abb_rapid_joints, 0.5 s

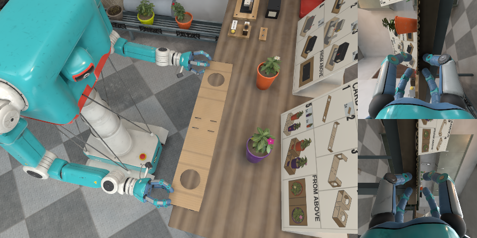R joints -8 10 -3 102 -38 -4 92, 501 -327 2, 100 0 0, 0 -71 71, 35, tips 0 -24 123, 24 0 123, 0 24 123, -24 0 123. L joints -7 5 -9 102 -59 -8 107, 509 268 3, 100 -1 0, -1 -71 -71, 34, tips 0 24 123, 24 0 123, 0 -24 123, -24 0 123. Torso joints 430. Base. Camera 647 -459 883, -19 43 -88, 96 26 -8
T_ROB_R: MoveAbsJ [-8.2,9.7,-2.9,102.5,-38.2,-3.6,92.4], vmax, fine, tool0;
T_ROB_R: g_MoveTo 34.9;
T_ROB_R: Set_thumb [0.0,-24.0,123.0];
T_ROB_R: Set_index [23.9,0.0,122.7];
T_ROB_R: Set_middle [0.0,24.4,122.9];
T_ROB_R: Set_ring [-24.4,0.0,123.3];
T_ROB_L: MoveAbsJ [-6.6,5.0,-8.5,102.1,-58.5,-7.7,107.2], vmax, fine, tool0;
T_ROB_L: g_MoveTo 34.4;
T_ROB_L: Set_thumb [0.0,24.1,122.8];
T_ROB_L: Set_index [23.7,0.0,123.4];
T_ROB_L: Set_middle [0.0,-23.7,123.4];
T_ROB_L: Set_ring [-24.0,0.0,123.1];
Set_torso [430.3];
Set_base [0.0,0.0,0.0];

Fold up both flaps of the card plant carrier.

T_ROB_R: g_MoveTo 16.5;
T_ROB_R: Set_thumb [0.0,-13.9,123.0];
T_ROB_R: Set_index [17.2,0.0,122.7];
T_ROB_R: Set_middle [0.0,15.1,123.0];
T_ROB_R: Set_ring [-13.8,0.0,123.4];
T_ROB_L: g_MoveTo 15.4;
T_ROB_L: Set_thumb [0.0,15.1,123.1];
T_ROB_L: Set_index [12.5,0.0,123.6];
T_ROB_L: Set_middle [0.0,-12.5,123.6];
T_ROB_L: Set_ring [-14.5,0.0,123.3];
